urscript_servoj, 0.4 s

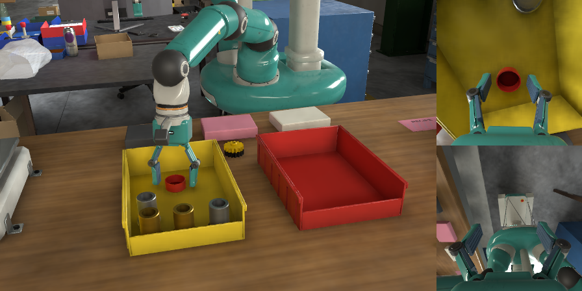R joints -45 39 69 -14 87 47, 431 83 266, 0 0 -100, 0 -100 0, 96. L joints 54 50 38 -14 67 18, 401 738 23, 5 13 -99, 94 -34 0, 66. Torso joints 530. Camera 451 1553 484, -16 -89 -43, -98 19 -3
servoj([-0.7788, 0.6781, 1.2005, -0.2464, 1.5158, 0.8248]) # right
rq_move(0) # right
servoj([0.9508, 0.8809, 0.6709, -0.2498, 1.1708, 0.3125]) # left
rq_move(79) # left
set_torso([0.530])

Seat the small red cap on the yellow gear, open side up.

servoj([0.9507, 0.8810, 0.6691, -0.2501, 1.1729, 0.3124]) # left
rq_move(156) # left
